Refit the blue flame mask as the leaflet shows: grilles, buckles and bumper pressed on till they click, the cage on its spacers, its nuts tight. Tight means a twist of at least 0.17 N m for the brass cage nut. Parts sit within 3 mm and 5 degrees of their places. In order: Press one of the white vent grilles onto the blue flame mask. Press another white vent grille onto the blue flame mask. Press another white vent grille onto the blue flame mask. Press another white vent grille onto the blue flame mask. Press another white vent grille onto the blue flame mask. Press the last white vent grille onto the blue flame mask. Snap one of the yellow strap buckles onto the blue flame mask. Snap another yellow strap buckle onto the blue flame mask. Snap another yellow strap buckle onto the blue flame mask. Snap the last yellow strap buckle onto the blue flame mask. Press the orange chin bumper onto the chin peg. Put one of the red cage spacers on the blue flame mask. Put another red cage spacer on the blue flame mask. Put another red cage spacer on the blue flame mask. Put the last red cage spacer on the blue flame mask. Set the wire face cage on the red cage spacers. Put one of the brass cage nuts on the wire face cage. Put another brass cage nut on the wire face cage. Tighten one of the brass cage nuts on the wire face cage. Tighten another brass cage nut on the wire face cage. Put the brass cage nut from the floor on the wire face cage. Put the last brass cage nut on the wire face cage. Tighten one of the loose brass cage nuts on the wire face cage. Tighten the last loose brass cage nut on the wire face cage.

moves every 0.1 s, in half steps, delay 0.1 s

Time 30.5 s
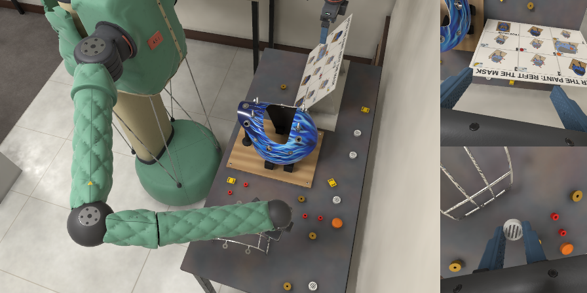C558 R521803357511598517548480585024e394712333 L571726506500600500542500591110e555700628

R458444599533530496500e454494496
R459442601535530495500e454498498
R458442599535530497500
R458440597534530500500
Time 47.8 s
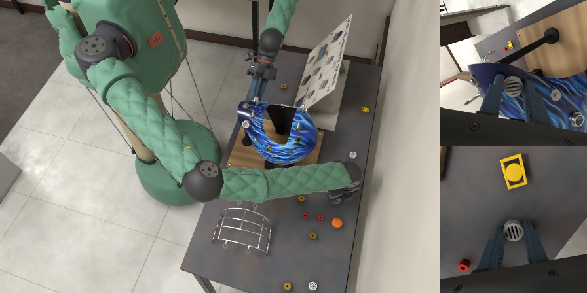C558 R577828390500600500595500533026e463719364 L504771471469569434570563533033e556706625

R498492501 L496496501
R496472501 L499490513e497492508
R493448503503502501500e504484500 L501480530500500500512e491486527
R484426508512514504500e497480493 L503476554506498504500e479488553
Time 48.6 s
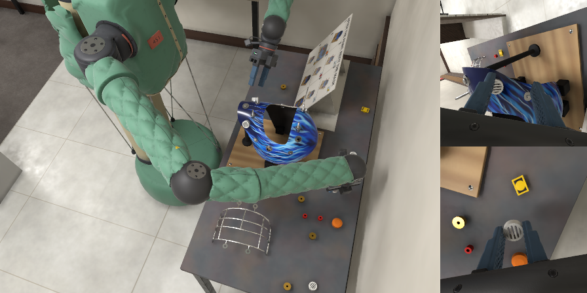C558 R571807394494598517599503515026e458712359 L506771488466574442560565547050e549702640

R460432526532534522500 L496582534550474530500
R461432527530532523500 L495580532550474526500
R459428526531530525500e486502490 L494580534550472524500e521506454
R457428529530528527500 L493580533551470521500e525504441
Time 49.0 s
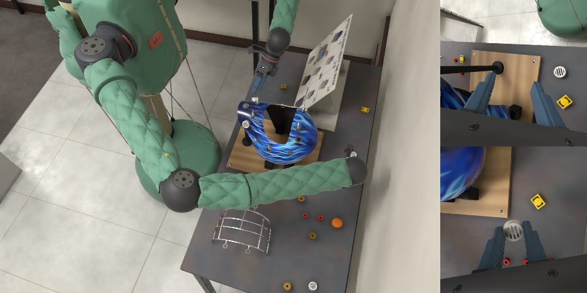C558 R564792399486590541598518493026e451711354 L506789496457582463533553578050e552705635

R457430527528528528500 L495578532551470517500e524512440
R457432527528528530500 L494582530552470514500e526514433
R457434527527526532500 L497580525551472511500
R457432533526524535500 L498572518543476507500
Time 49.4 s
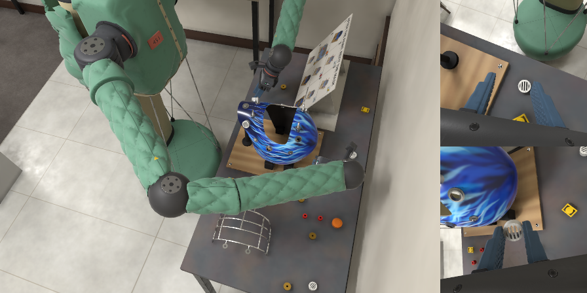C558 R555778405479576562589541479026e444709350 L505806502452586484508522597050e556706624

R455444538526522535500 L497568514534480504500
R457460546522518530500 L499548509520488501500
R461478551515512522500 L500530504509496501500e507516474
R473496542509506512500 L499514503e505508479
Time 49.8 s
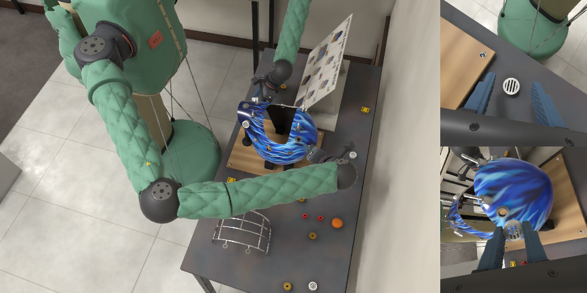C558 R546768414474559576573564476026e439710347 L505819505450587497495500600050e559711614

R485504529504502505500 Le503506490
R494504517
hold
hold
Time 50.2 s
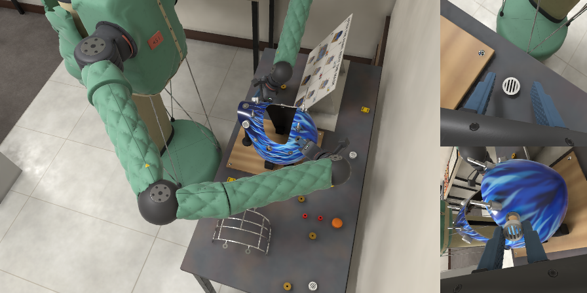C558 R544769419473556578570567477026e437712346 L505821505450587498495500600050e560711612

hold
hold
hold
L500498504
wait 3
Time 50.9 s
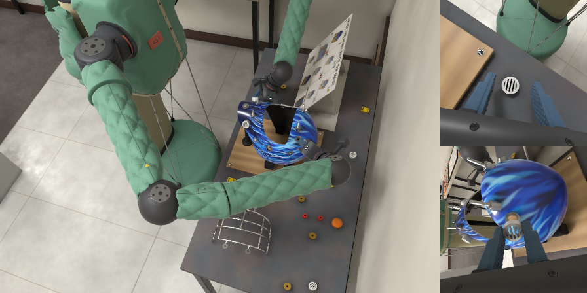C558 R544769419473556578570567477026e437712346 L505821505450587498495500600050e560711613

R490508519e511506507
R483518534e511510507
R485518534
R490512523
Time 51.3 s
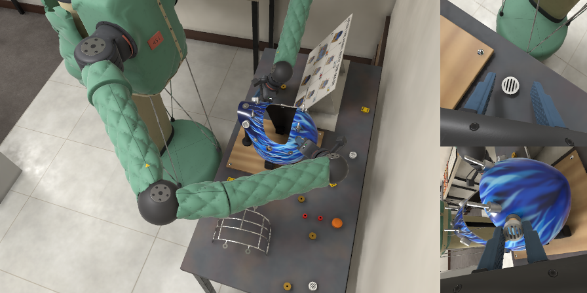C558 R542771422473556578570567476026e437712346 L505821505450587498495500600050e560711613

R492510518
R493508515
R495504510
hold
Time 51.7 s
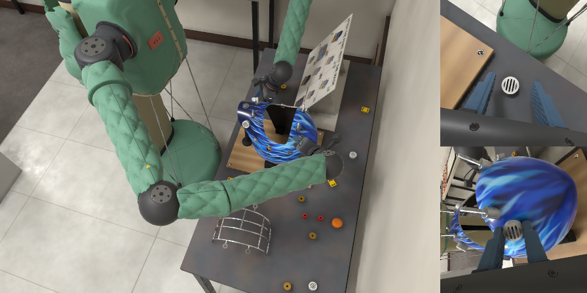C558 R541774426473556578570567476026e437713346 L505821505450587498495500600050e560711613

R495502508500500500500
hold
L498500501
R496500506 L496512501
R495498504 L496524500
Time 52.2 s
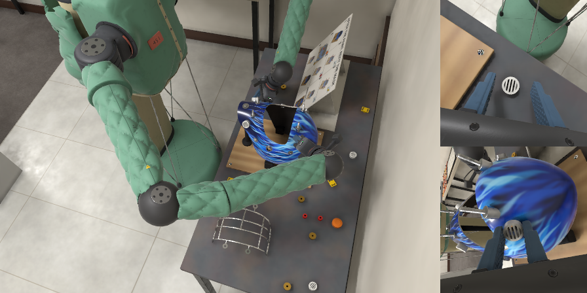C558 R541774426473556578570567476026e437714346 L505821505450587498495500600050e560711613

L496524501
R497498503500500500514 L498514501499500498460
R497498503500500500509 L499506503499500498460
L499500503500500500460
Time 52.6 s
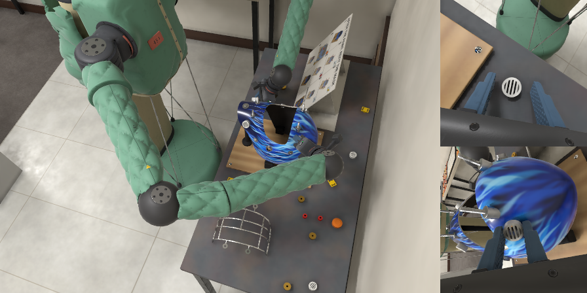C558 R541774426473556578570567476031e437714346 L505826505450587498495500600050e560714611

hold
L498498501500500500471
hold
R497494499 L498494501
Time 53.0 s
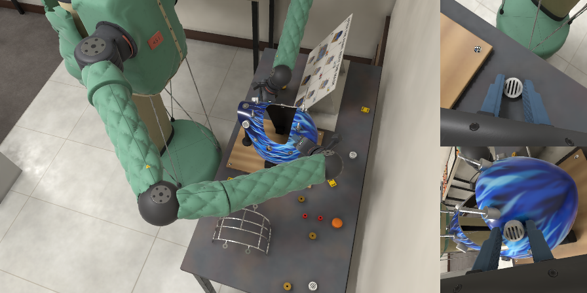C558 R541774426473556578570567476035e437714346 L505826505450587498495500600026e560714611

R502486489 L499472503500498500500
R508478471500500500512 L501444502503494501500e500472504
R512474446499498498500 L500416500515476501500e501452508
R513476420498496494515 L499394498529454504500e501438508
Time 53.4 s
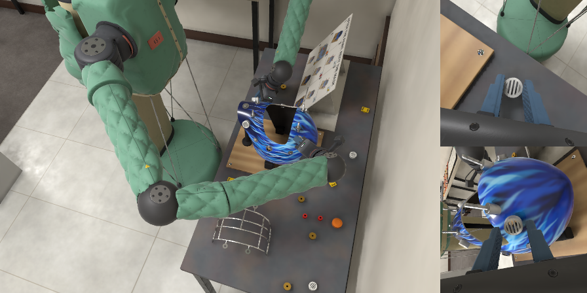C558 R542772423473556578570567476035e437713346 L505820505450587497493499600026e560711613

R512494401492490484500 L502398499538438505500e498434507
R511512393486484473500 L501408497543430507500e498436501
R505530389481480467500 L503412497548426508500e498436494
R501540390478476465500 L506414498550426507500e496436495
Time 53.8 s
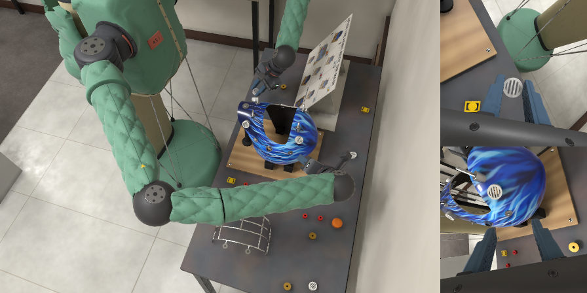C558 R545772400475565572581554479050e435710345 L506797504448585498448470580026e559696615

R499546389476472464500 L507410497550424507500e493430492
R498550394477470466500 L507414497549426505500
R498550392475470469500e505504502 L511412494551426504500
R497550394476468471500 L512418493552426506500
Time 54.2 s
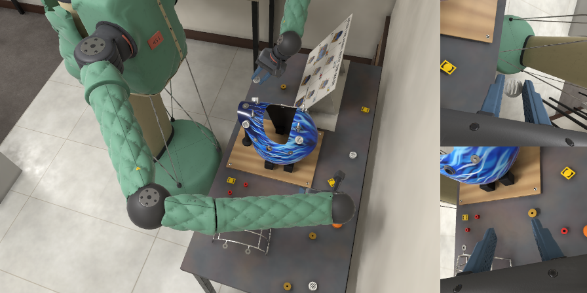C558 R545781379480579558594532489050e431710343 L507780503445584499421448532026e557679616

R498548392474466471500 L517418489552426506500
R497550390472466472500 L523418487553426506500e491452488
R498550394473466474500 L529422485553428506500e492456484
R500550393472464476500 L538428481553430506500e492454473
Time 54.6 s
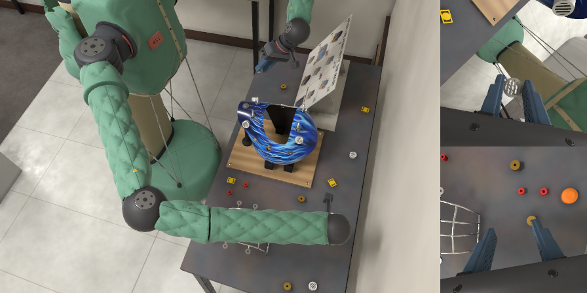C558 R545793352488593536599509511050e428711342 L512761500441581500427447458026e553665615

R501550395471464479500 L550442475555430505500e501474468
R499552396471464481500 L561458469555430505500e507488461
R500560397470462483500 L569474463557428504500e513500450
R500564408472466487500 L571486461556430502500e514502441
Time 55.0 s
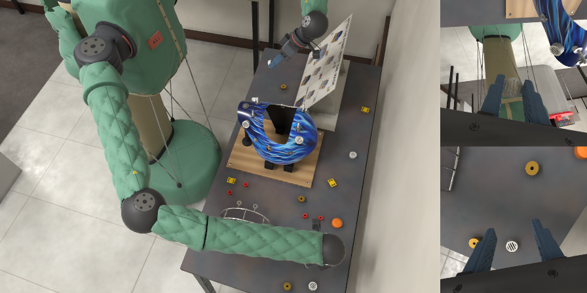C558 R545803331494598517594499534050e427713342 L522751495438579501459469414026e552656611

R498562428478474491500 L572494460556430502500e518512440
R499554453487484494500 L571500462556434502500e522524438
R499542475492492497500 L571510462559432503500e521526432
R498530490 L569518463558432502500e522536434
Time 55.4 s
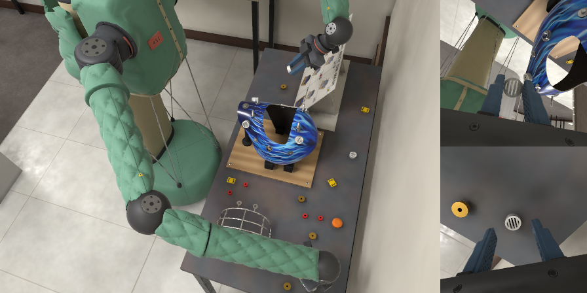C558 R545819314499600501585500552050e428718343 L540749484435576502515516402026e554657601

R499514498 L568522464558432502500e521540432
L566528465559432503500e521542426
L561538458561434503500e523554419
L553546452556440502500e519554409
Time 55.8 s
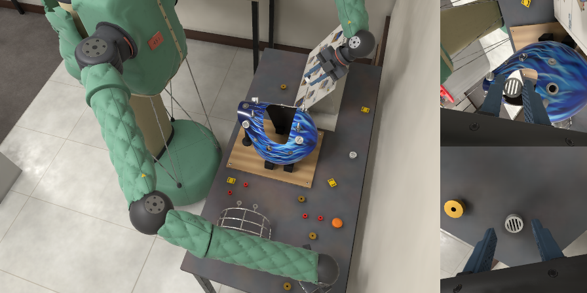C558 R545822313500600500585500553050e429721344 L555755476432574502557554438026e558663589

L528550451542456499500e512540408
L505548456527472498500e508532418
L488534468513484500500
L483520483
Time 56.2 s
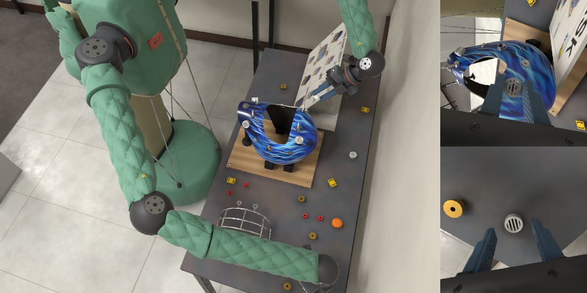C558 R545822313500600500585500552050e429720344 L560766465431572503570567475026e560669574

L487508494
L496500501500500500500
hold
hold
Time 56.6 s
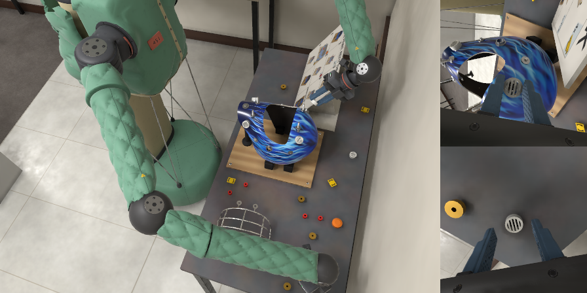C558 R545822313500600500585500552050e429720343 L558768463431572503570568476026e560670571

L485510493
L471520485
L471520485
L479514489
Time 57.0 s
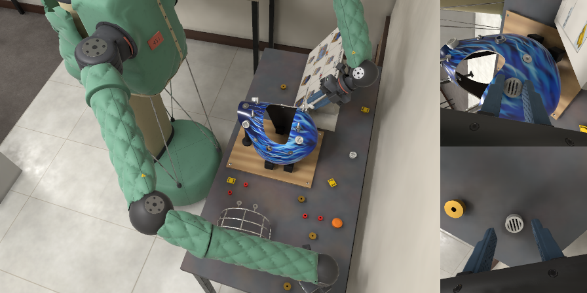C558 R545822313500600500585500552050e429720343 L555771461431572503570568476026e560671569

L482512492
L485508493
L490502497
hold
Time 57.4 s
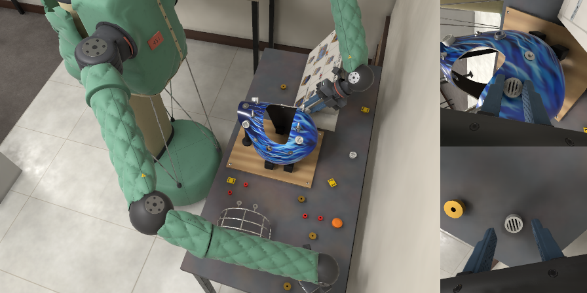C558 R545822313500600500585500553050e429720344 L552773459431572503570568476026e561673567

L491502499
hold
R498498501
R498510501 L494500500
R498522501 L497498503
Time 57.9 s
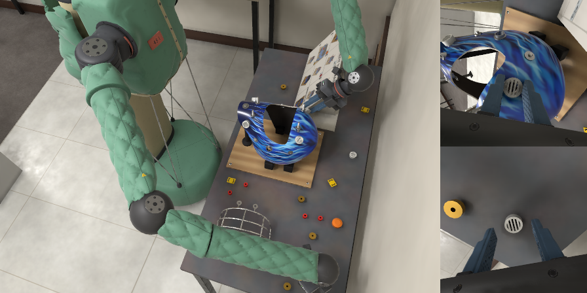C558 R545822313500600500585500553050e429720344 L552773459431572503570568476026e561673566

R498522501
R501512502499500498460 L497498503500500500514
R500502504499500498460 L496498501499500498509
R498498505500500500460
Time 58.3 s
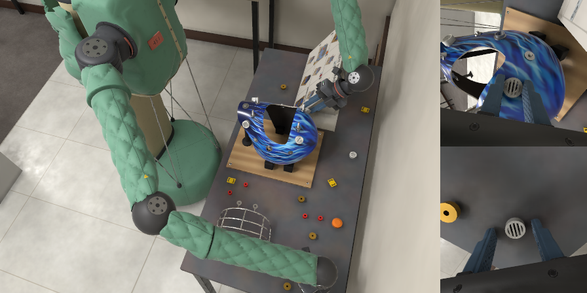C558 R545827313500600500585500552050e430723344 L552773459431572503570568477026e561673566

R499494503500500500460
R499496503500500500474
R499496503
R500492504 L502494506
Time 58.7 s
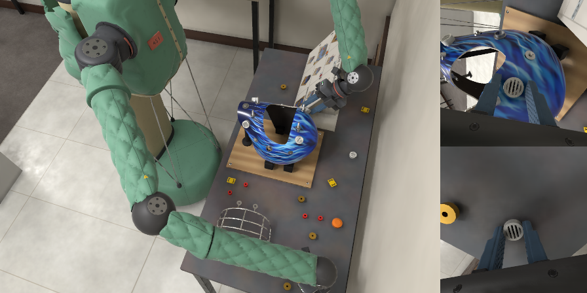C558 R545827313500600501585499552026e430723344 L552774459432573503570567476035e560672566

R497470510 L511488511
R491444521502502499500e501480497 L524476519500500500512
R478424545511508496500 L542460531
R469418571521514492500 L556442541497504497515
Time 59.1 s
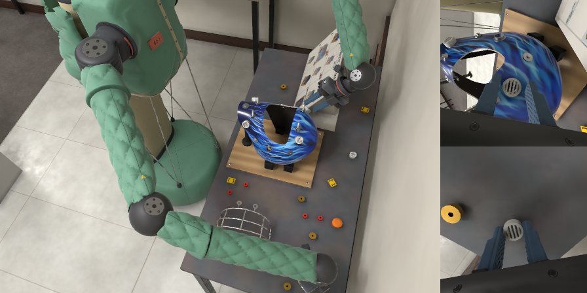C558 R544822315501600501585499552026e427720343 L555771461431573503570567476035e560671569

R464428591530518489500 L558424540492508490500
R459442601538522488500e440502482 L550414530487514483500
R457452606541524491500 L524414502486518480500
R455454609544522492500 L504428471485520478500
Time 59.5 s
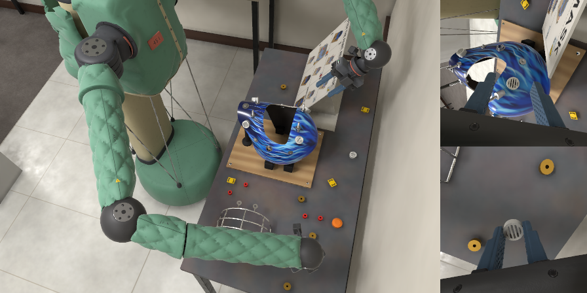C558 R537807333509598520591483539026e410715337 L567757468437577503573561469050e559664577

R457460608544522492500 L511492451485522476500
R458460610544522492500 L536552444485522476500
R461460611545520494500e449514496 L549592449487522477500e511552415
R459456614546520498500 L556600455486524475500e510558419
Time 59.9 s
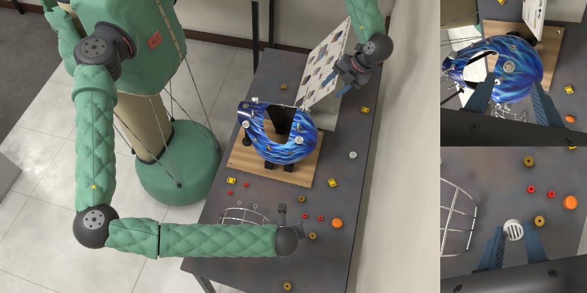C558 R528799355521587545594469516026e394717334 L571753459451587502576544451050e557660571

R458454610544518498500 L554596462488524475500
R456454611544516498500 L552598468490524474500
R455456609547516499500 L551596470490524474500
R457458608548514501500 L549596471490524474500
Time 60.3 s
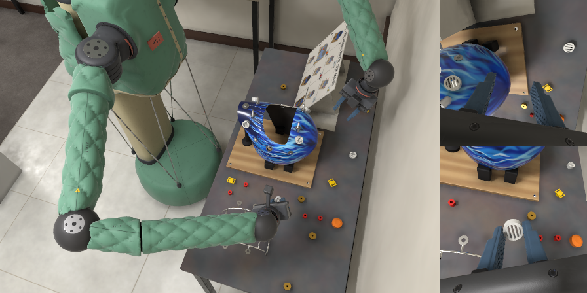C558 R519790379530568567594467492026e380719333 L583775450468595502571526435050e559670558

R463462610548512501500e478524504 L549602471492526473500e507592444
R470468614544510503500 L546606470494526472500e504598449
R482478601533508503500 L542608476495524474500e500590442
R492490586522504502500 L536606478495524476500
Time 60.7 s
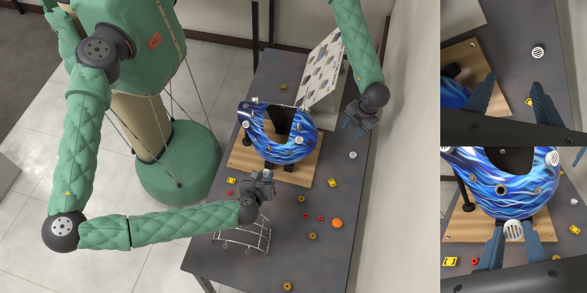C558 R511782402536543583593474473026e372722334 L593796442486599501561510421050e560685549

R501498559511502500500 L528592483497518482500e495590457
R504504539 L519576488498510488500e497592469
R503502520 L511556496500504494500
R499498509 L503532501
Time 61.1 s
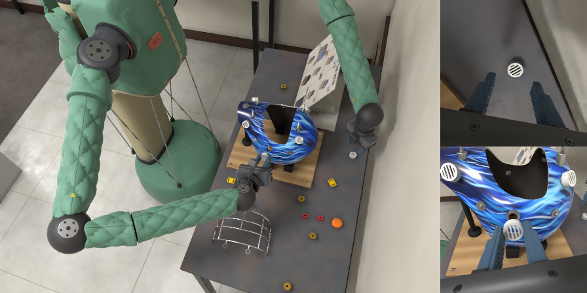C558 R511782416538535586592477469026e374726334 L600817438498600500550501413050e560700543

L499516503499500498500
hold
hold
hold
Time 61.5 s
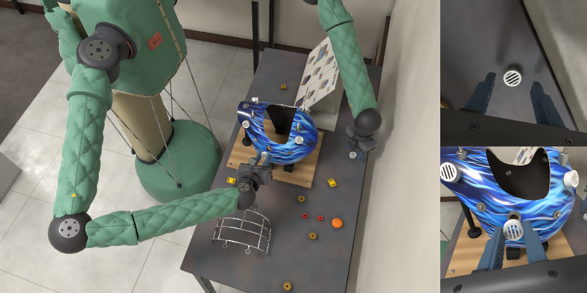C558 R511782416538535586592477469026e374726334 L600822438500600500549500413050e559703541

hold
hold
R500498504
hold
hold
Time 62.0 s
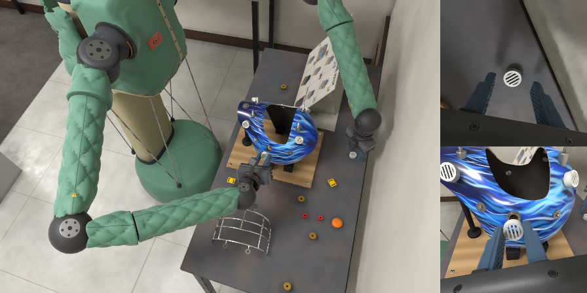C558 R511782417538535586592477469026e374726334 L600822438500600500550500413050e559703541

hold
R510504522
R519512538
R517514539
R511510528
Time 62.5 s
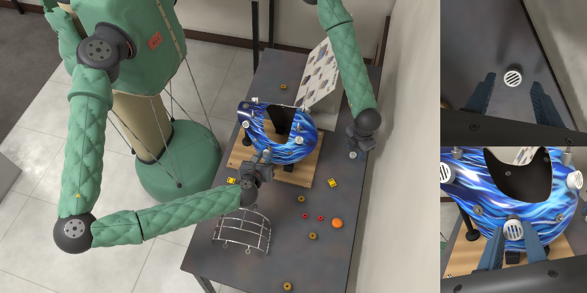C558 R513784420537535586592477469026e378728334 L600822438500600500550500413050e559703541

R508504522
R505502519
R504500511
R504500509
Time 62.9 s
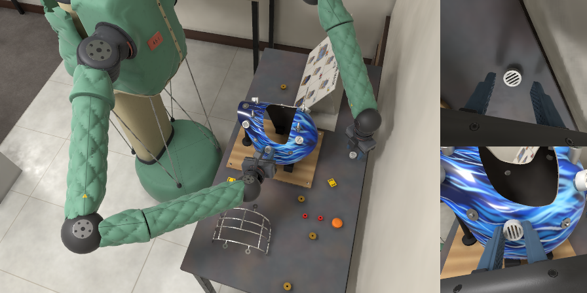C558 R515786425538535586592477469026e381730335 L600822438500600500549500413050e559703541

R504500509 L499498503
hold
L499500503
R503498507 L499514503
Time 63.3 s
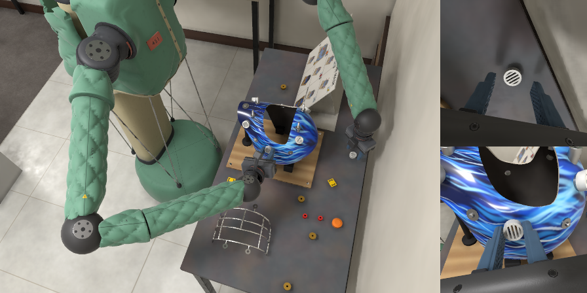C558 R515786425537535586592477469026e381730335 L600822437500600500550500413050e559703541

R501498504 L497526503
L497524503
R501498504500502500515 L499512503499500498460
R502498506500502500509 L499504503499500498460
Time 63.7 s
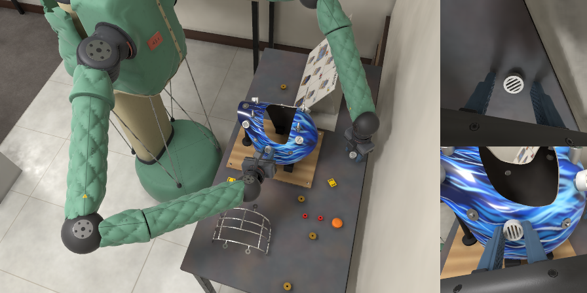C558 R515786425537535586592477469026e381730335 L600827438500600500550500413050e559706540

L499500503500500500460
L499498503500500500474
R497496499 L499492503
R491490486 L497470503
